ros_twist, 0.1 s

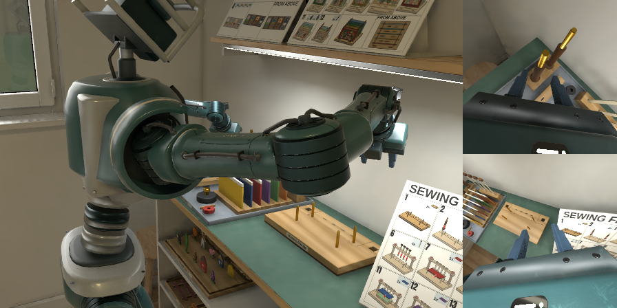R 520 -236 327, 54 46 -71, 65 -76 1, 47. L 515 563 144, 52 46 -72, 66 -75 0, 47. Base. Camera -127 -950 615, 37 88 -30, 92 -38 2

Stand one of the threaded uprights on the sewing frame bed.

right_twist: {linear: {x: 0.000, y: 0.000, z: 0.000}, angular: {x: 0.00, y: 0.00, z: 0.00}}
right_gripper: {position: 0.047}
left_twist: {linear: {x: 0.003, y: 0.007, z: 0.000}, angular: {x: 0.00, y: 0.00, z: 0.00}}
left_gripper: {position: 0.047}
cmd_vel: {linear: {x: 0.000, y: 0.000}, angular: {z: 0.00}}
